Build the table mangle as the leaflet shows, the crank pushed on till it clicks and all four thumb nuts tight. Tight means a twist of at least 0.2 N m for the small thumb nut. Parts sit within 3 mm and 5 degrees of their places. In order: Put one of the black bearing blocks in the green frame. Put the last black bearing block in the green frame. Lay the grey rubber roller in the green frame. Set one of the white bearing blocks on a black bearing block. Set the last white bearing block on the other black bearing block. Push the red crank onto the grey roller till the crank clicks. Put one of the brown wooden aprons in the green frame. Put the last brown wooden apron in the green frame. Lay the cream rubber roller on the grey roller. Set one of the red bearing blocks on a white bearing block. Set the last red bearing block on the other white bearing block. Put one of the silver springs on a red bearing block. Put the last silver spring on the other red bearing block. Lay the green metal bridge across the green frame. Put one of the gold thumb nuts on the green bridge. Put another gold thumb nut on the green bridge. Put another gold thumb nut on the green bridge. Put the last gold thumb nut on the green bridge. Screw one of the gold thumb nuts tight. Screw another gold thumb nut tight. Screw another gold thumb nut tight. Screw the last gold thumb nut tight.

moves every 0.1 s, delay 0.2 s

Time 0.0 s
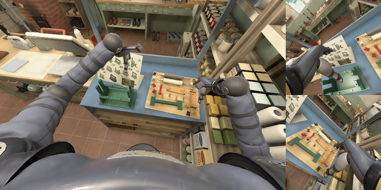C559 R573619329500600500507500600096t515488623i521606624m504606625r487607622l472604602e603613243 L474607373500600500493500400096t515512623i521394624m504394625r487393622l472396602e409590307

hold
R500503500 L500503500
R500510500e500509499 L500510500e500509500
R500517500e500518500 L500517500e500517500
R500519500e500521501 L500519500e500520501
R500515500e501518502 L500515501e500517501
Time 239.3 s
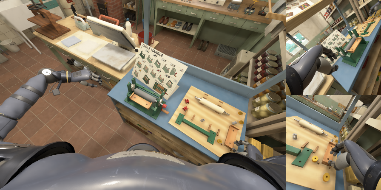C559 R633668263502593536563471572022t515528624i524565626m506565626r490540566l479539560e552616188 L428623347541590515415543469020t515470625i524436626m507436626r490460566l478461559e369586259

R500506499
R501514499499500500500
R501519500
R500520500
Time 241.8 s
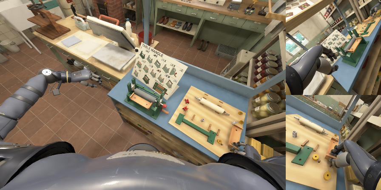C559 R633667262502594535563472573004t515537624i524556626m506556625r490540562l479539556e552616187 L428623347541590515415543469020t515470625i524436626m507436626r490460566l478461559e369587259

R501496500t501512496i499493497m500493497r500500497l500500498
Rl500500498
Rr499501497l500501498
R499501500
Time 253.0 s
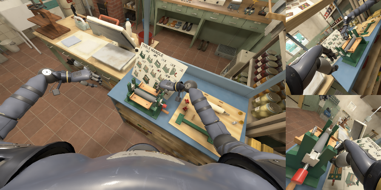C559 R526654351472595513420470552003t515538624i524557626m506556625r490543556l478541551e585620260 L428623347541590515415543469020t515470625i524436626m507436626r490460566l478461559e369586259

R501503500
R501505500501500501500
R500506499
R500506499501500502500
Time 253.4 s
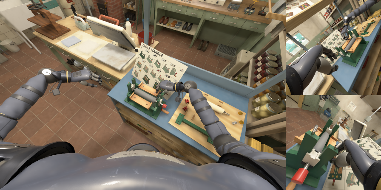C559 R526655351472595513420469551003t515538624i524556626m506556625r490543556l478541551e585620260 L428623347541590515415543469020t515470625i524436626m507436626r490460566l478461559e369586259

hold
R501501500
hold
hold
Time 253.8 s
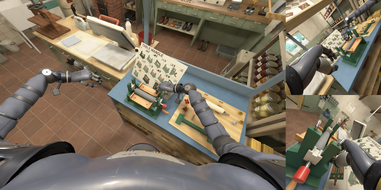C559 R526656351470594514421467551003t515538624i524556626m506556625r490543556l478541551e584621259 L428623347541590515415543469020t515470625i524436626m507436626r490460566l478461559e369586259

Rt501511497i499494498m500493497
Rt500503499i500499499m500498499
Rt500499500i500501500m500501500
Rt500498500i500502500m500502500
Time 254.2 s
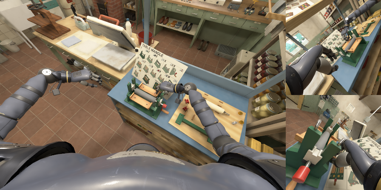C559 R527656351470594514421467551004t515538625i524557626m507557625r490543556l478541551e584621259 L428623347541590515415543469020t515470625i524436626m507436626r490460566l478461559e369586259

Rt500497500i500503500m500503500
Rt500495500i500505500m500505500r500500501l500500501
Rt500494500i499505500m500506500r500498503l500500503
Rm500504500l500499503
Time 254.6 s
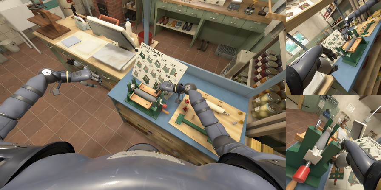C559 R527656351470594514421467551010t515535625i524560626m507560626r490543556l478541551e584621259 L428623347541590515415543469020t515470625i524436626m507436626r490460566l478461559e369587259

Rt500495500r500498506l501498505
Rr500499505l500499503
R500499500l500500503
R500492500t500497501r500500502l500500502
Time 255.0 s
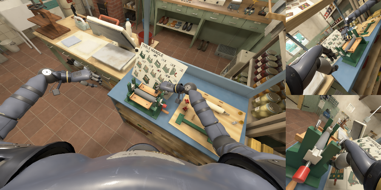C559 R527656351470594514421467551018t515531624i524564626m507564626r490541561l478540555e584621259 L428623347541590515415543469020t515470625i524436626m507436626r490460566l478461559e369586259

R501483501r500500502
R503474504t500501500r500500502
R504468507l500500501e503494510
R506465510r500500501
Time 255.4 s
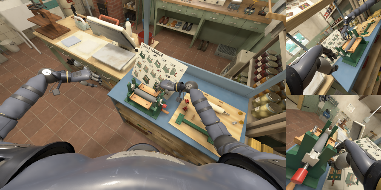C559 R527650352470594514421467551021t515528625i523564626m507564626r490540565l478540558e586619260 L428623347541590515415543469020t515470625i524436626m507436626r490460566l478461559e369587259

R506465511
R506469509
R505476507l501499501
R503487504
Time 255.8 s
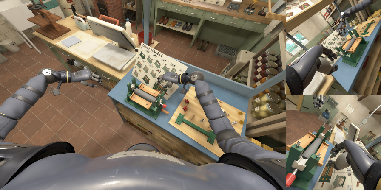C559 R530635356470594514421467551020t515529624i523564626m507564626r490540566l478540559e588616266 L428623347541590515415543469020t515470625i524436626m507436626r490460566l478461559e369587259

hold
hold
hold
Rt500498501i500503501m500501500
Rt500488502i500515502m500509501r500499505l500500502
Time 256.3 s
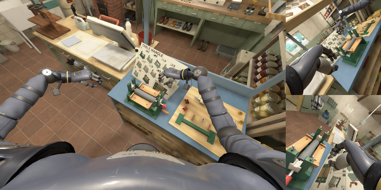C559 R530632357470594514421467551020t515529624i523564626m507564626r490540566l479539560e589615268 L428623347541590515415543469020t515470625i524436626m507436626r490460566l478461559e369587259

Rt500473502i499528502m499523503r499505532l501497517
Rt500464499i498532499m498530502r496533553l498515542
Rt500470496i498527496m498531499r498558549l494548545
Rm498520497r501561524l492563526
Rt500493498m499512497r499532504l493549503
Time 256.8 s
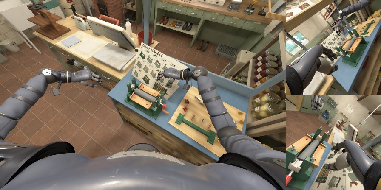C559 R530632357470594514421467551078t515499626i522595627m505590628r490554610l479541591e589615268 L428623347541590515415543469020t515470625i524436626m507436626r490460566l478461559e369587259

Rr500516498l499521495
Rt500502501i499499501m500499500r499502499l501500500
R509501498499505499500t500511501i499490501m500490500r499493499l501492503
R522503495498511499500t500511501i500487501m500488500r499490499l500491504
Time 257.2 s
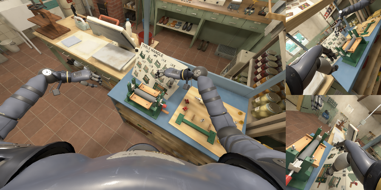C559 R530632357470594514421467551096t515488623i522605624m504606625r488603622l472600605e589615268 L428623347541590515415543469020t515470625i524436626m507436626r490460566l478461559e369587259

R537505491496517499500t500513500i500487500m500489500r500489500l500492503
R547507488495522498500t500511500i500489500m500488500r500488500l500493501
R552508488495525498500t500511500i500490500m500488500r500489500e516502466
R552509488495525498500t500505500i500497500m500498500r500494500l500499500e511502467
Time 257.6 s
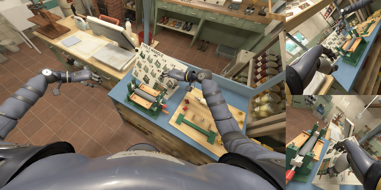C559 R543633354475595515432471568075t515502624i521591625m504593625r488592622l472589609e596615257 L428624346541590515415543469020t515470625i524436626m507436626r490460566l478461559e369587259

R552511489494525498500t500500499i500499500m500499500r500499500l500499500e509501470
R551512490494525498500t500501500i500499500m500499500r500499500l500499500
R551513490494525498500t500509500i500494500m500495500
R551515489494525498500t500503500i500498500
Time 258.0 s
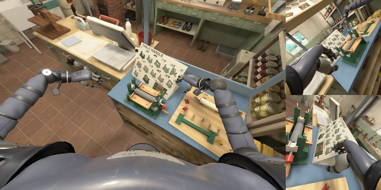C559 R566638349483597515463479590063t515508624i521585625m504587625r488584622l472585609e600616244 L428623347541590515415543469020t515470625i524436626m507436626r490460566l478461559e369587259

R551516489495524498500t500508500i500497500m500498500
R551518489495524497500t500497500i500502500
R550519490494524497500i500501500
R549520490494524498500e490506496
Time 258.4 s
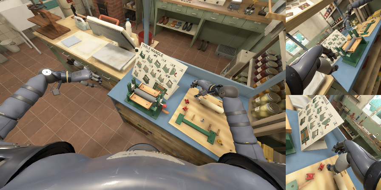C559 R589644344490599513499487599052t515515624i521581625m504582625r488583622l472585609e600616235 L428623347541590515415543469020t515470625i524436626m507436626r490460566l478461559e369587259

R549522490494524498500
R549524490494524498500
R548524491495523498500
R546524491495522498500
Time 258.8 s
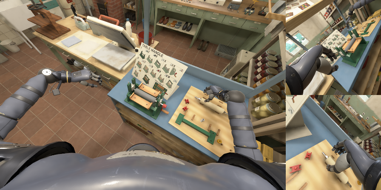C559 R612653339497600506535495594056t515511624i521582625m504582625r488583622l472585609e596619234 L428623347541590515415543469020t515470625i524436626m507436626r490460566l478461559e369587259

R533524493496516498500
R516524497498508499500
R505517500499503499500
hold
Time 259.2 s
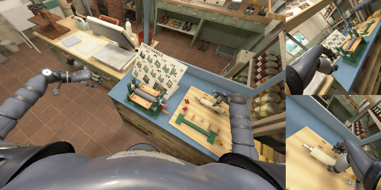C559 R628664335499600501559500581056t515511624i521582625m504582625r488583622l472585609e594620237 L428623347541590515415543469020t515470625i524436626m507436626r490460566l478461559e369587259

hold
hold
R500508500
R499516501500501500500
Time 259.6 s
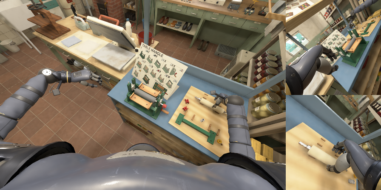C559 R629667335500600500560500580056t515511624i521582625m504582625r488583622l472585609e593620238 L428623347541590515415543469020t515470625i524436626m507436626r490460566l478461559e369587259

R499520501
R500521500
R500517500
R500511500
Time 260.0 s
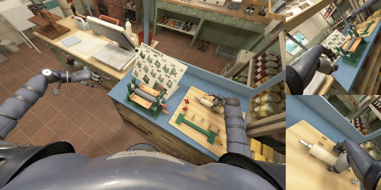C559 R629674335500600500561500579056t515511624i521582625m504582625r488583622l472585609e591621239 L428623347541590515415543469020t515470625i524436626m507436626r490460566l478461559e369587259

R500505500
hold
hold
Rt500504500i500496500m500496500r500496500l500496500
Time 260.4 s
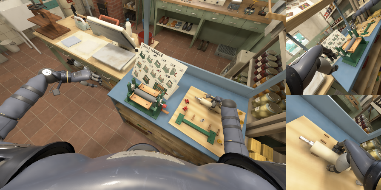C559 R629678335500600500561500579056t515511624i521582625m504582625r488583622l472585609e590622240 L428623347541590515415543469020t515470625i524436626m507436626r490460566l478461559e369587259

Rt500505500i500495500m500495500r500495500l500495500
Rt500505500i500495500m500495500r500495500l500495500
Rt500504500i500495500m500495500r500495500l500495500
Rt500504500i500495500m500495500r500495500l500495500
Rt500504500i500495500m500495500r500495500l500495500
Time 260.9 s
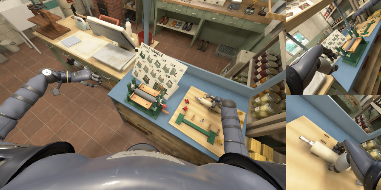C559 R629678335500600500561500579047t515516624i521577625m504578625r488578622l472579609e590622240 L428623347541590515415543469020t515470625i524436626m507436626r490460566l478461559e369587259

Rt500504500i500499500m500499500r500495500l500495500
Rt500504500r500501500l500495500
Rt500501500i500498500m500499500r500499500
R500496499t501513497i500491498m500494498r500498499
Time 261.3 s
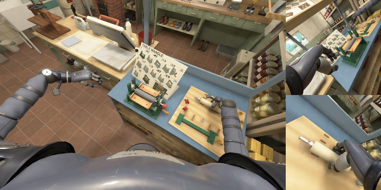C559 R629678335500600500561500579040t515519624i521574626m504574626r488574622l472573609e590622239 L428623346541590515415543469020t515470625i524436626m507436626r490460566l478461559e369587259

R500490499t502526492i500483496m500490497r500495499
R500481500t503535488i499479494m500488496r500494499
R500472501
R500471500t502535488i499478495m500488497l500498500
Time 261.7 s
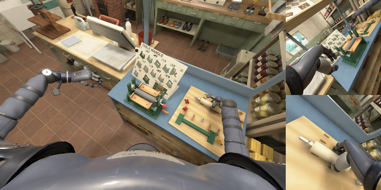C559 R629676335500600499561501579036t516522624i521573625m504573625r487573621l472570609e591621238 L428623346541590515415543469020t515470625i524436626m507436626r490460566l478461559e369587259

R499477500i500478494r501495499
R500487501
Rt502535487
R500498500
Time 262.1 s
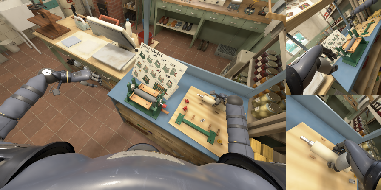C559 R629666335500600500561500579036t516522624i521572626m503572625r488572621l472569609e593620238 L428623347541590515415543469020t515470625i524436626m507436626r490460566l478461559e369587259

hold
hold
hold
hold
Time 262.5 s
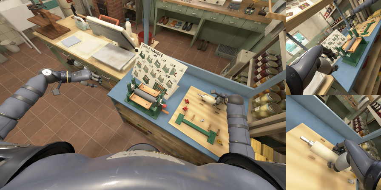C559 R629666335500600500561500579035t516522624i521572626m503572626r488572621l472569609e592620238 L428623346541590515415543469020t515470625i524436626m507436626r490460566l478461559e369587259

R499498499
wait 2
Rt500535487m501489496
R499497500
R493491501500496500500
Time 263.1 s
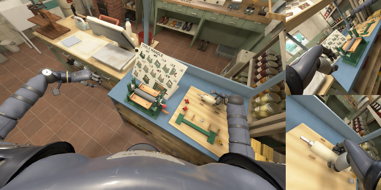C559 R629666335500600500561500579035t516522624i521572626m503572626r488572621l472569609e592620238 L428623346541590515415543469020t515470625i524436626m507436626r490460566l478461559e369587259

R483480501500488500500
R474470501500481500500
R467463502500476500500
R464458503499473500500
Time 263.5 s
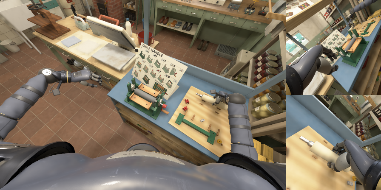C559 R622659336500600500547500588035t516522624i521572626m504572625r488572621l472569609e596619235 L428623346541590515415543469020t515470625i524436626m507436626r490460566l478461559e369587259

R463457503499473501500
R462458504500473501500
R462458504500472501500
R462459503499472501500
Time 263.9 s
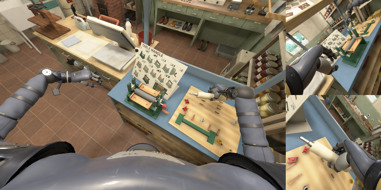C559 R606641337500600500508500600035t516522624i521572626m504572625r488572621l472569609e605612236 L428623347541590515415543469020t515470625i524436626m507436626r490460566l478461559e369587259

R461461503499471501500
R460464504500471501500
R460468504500471501500
R460472504499470501500
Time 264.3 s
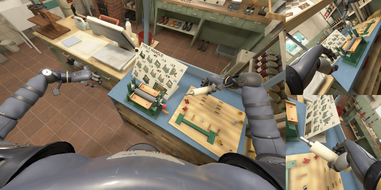C559 R589625339500600499465501594035t516522624i521572626m504572625r488572621l472569609e611606245 L428623347541590515415543469020t515470625i524436626m507436626r490460566l478461559e369587259

R459475504499470501500
R459478504500471501500
R459481504500471501500e486497537
R459484504500471501500
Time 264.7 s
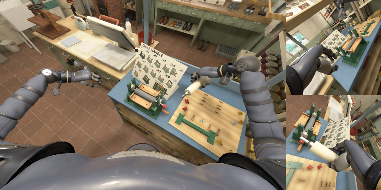C559 R571615341501600498427502569035t516522624i521572626m504572625r488572621l472569609e610602260 L428623346541590515415543469020t515470625i524436626m507436626r490460566l478461559e369587259

R459486504500471501500
R460489504500471501500
R460493503500471501500
R459496503500471500500e477490533
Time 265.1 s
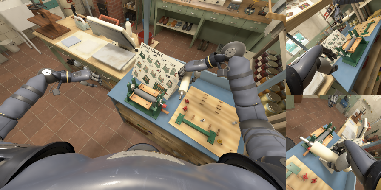C559 R553609343501600498405501530035t516522624i521572626m504572625r488572621l472569609e602599277 L428623346541590515415543469020t515470625i524436626m507436626r490460566l478461559e369586259

R459498503499471500500e480485533
R460502503499471501500e482481531
R460506503500471501500e477483529
R460508503500471501500e473483528
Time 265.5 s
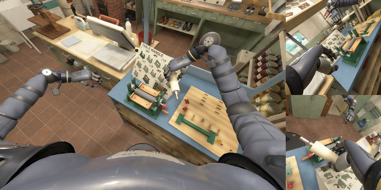C559 R535610345501600498401501485035t516522624i521572626m504572625r488572621l472569609e593593291 L428623346541590515415543469020t515470625i524436626m507436626r490460566l478461559e369586259

R460511503500471501500e468484527
R460512503500471500500e464482526
R460513503500471500500e459482524
R461514503500472501500e457480522
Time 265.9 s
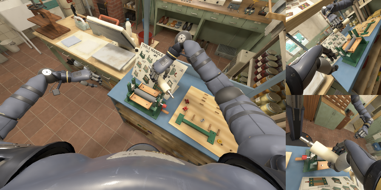C559 R517615346502600498418500443035t515522624i521572626m504572625r488572621l472569609e579586304 L428623346541590515415543469020t515470625i524436626m507436626r490460566l478461559e369586259

R463516502500473501500e456478519
R473518502501480500500e464482513
R486521501501490500500e480492505
R497522500e493499501
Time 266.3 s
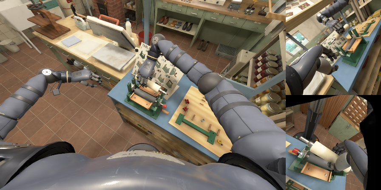C559 R502623348502600498446500416035t515522624i521572626m504572625r488572621l472569609e561578312 L428623346541590515415543469020t515470625i524436626m507436626r490460566l478461559e369586258

R501520499500499501500e497504499
R501513499e497504499
hold
hold
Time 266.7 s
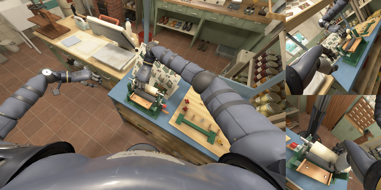C559 R501632348502600498449499414035t515522624i521572626m504572625r488572621l472569609e557578312 L428623346541590515415543469020t515470625i524436626m507436626r490460566l478461559e369586259

R500498499
hold
hold
hold
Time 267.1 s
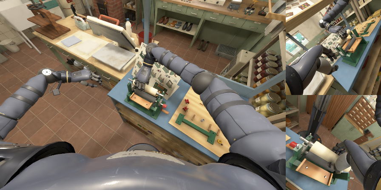C559 R501633348502600498449500414035t515522624i521572626m504572625r488572621l472569609e558579312 L428623346541590515415543469020t515470625i524436626m507436626r490460566l478461559e369587259

R501498500
R501498500
hold
hold
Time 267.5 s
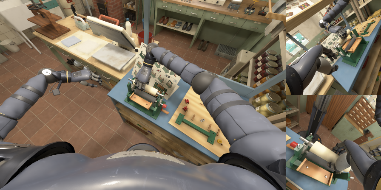C559 R501633348502600498449500414035t515522624i521572626m504572625r488572621l472569609e558579311 L428623346541590515415543469020t515470625i524436626m507436626r490460566l478461559e369587259

R500504498500501500500
R500511498500501499500
R500517498
R500521499
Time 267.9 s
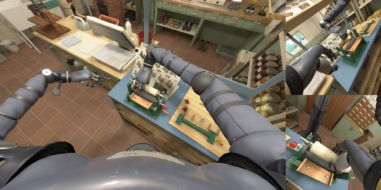C559 R501636348503600498448500415035t515522624i521572626m504572625r488572621l472569609e557580311 L428623346541590515415543469020t515470625i524436626m507436626r490460566l478461559e369587259

R500519499
R500514500
R500509500
R500507499
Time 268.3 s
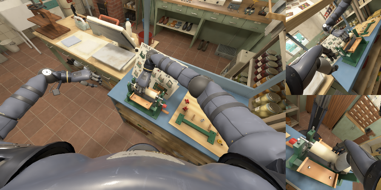C559 R501644348503600498448500415035t515522624i521572626m504572625r488572621l472569609e554583310 L428623346541590515415543469020t515470625i524436626m507436626r490460566l478461559e369587259

R500506499
R500505499
hold
R500499500m501489497r500496499l501499500
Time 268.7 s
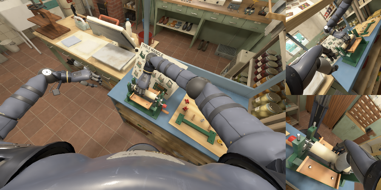C559 R501648348503600498448500415035t515522624i521572626m504572625r488572621l472569609e553584309 L428623346541590515415543469020t515470625i524436626m507436626r490460566l478461559e369587259

hold
hold
R500498499l501498500
hold
